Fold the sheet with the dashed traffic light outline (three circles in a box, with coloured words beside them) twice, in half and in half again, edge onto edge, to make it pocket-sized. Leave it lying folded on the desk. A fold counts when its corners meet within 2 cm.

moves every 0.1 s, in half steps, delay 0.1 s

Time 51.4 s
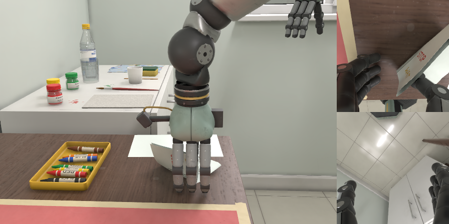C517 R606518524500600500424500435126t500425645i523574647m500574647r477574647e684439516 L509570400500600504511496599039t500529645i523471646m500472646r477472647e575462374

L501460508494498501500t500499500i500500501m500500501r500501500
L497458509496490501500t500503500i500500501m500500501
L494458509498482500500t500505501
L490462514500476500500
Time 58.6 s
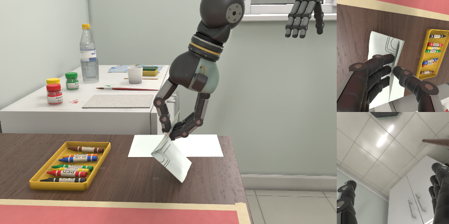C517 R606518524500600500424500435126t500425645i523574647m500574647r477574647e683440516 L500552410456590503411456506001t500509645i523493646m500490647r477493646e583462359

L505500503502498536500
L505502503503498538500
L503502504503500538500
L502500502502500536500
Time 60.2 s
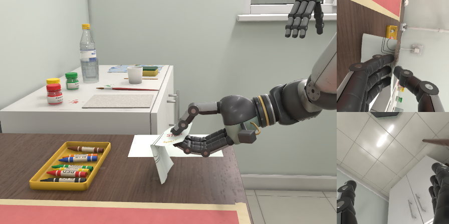C517 R606518525500600500424500435126t500425645i523574647m500574647r477574647e683440516 L506556410405530506470405502001t500509645i523493646m500490647r477493646e581469357

L531512503498502478500
L531514501499502474500
L530516497498500476500
L526522497498500476500
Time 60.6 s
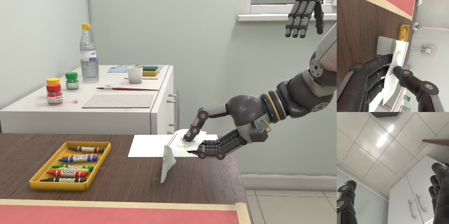C517 R606518524500600500424500435126t500425645i523574647m500574647r477574647e683440516 L512561410411545506455411503001t500509645i523493646m500490647r477493646e586466351

L522526498498500478500
L520526498498500478500
L518526499498500476500
L512524500498500476500
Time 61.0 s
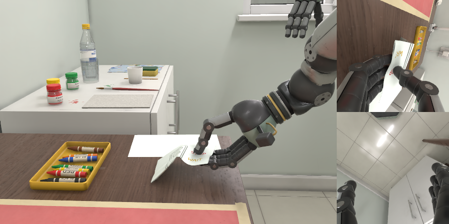C517 R606518524500600500424500435126t500425645i523574647m500574647r477574647e683440516 L517567410420560506440420504002t500509645i523493646m500490647r477493646e587468349

L510524498498500476500
L508518499498500480500
hold
hold
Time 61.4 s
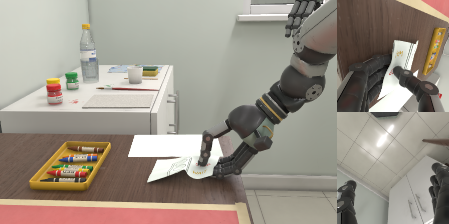C517 R606518525500600500424500435126t500425645i523574647m500574647r477574647e683440516 L518572409429570505430429505002t500509645i523493646m500490647r477493646e586470349

hold
L502498500t500502501i500498501m500498500r500498501
L502500500t500510501i500489501m500491500r500489501
L502502500500500498500t500519501i500480501m500484500r500483501
L502500500499500496500t500520500i500481500m500488500r500484500
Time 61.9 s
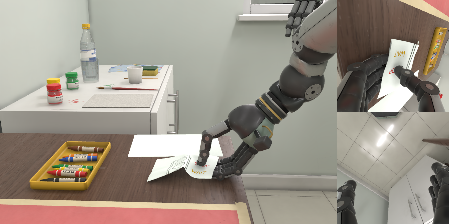C517 R606518525500600500424500435126t500425645i523574647m500574647r477574647e683440516 L518572409429570505430429505009t500514646i523488647m500487647r477488647e586470349

L506500499499500484500t500515499i500487499m500485500r500487500
L508504499499500470500i500484500m500483500r500484500
L506504499498500464500i500485500m500484500r500485500
L508502499497500462500i500486501m500484501r500485501
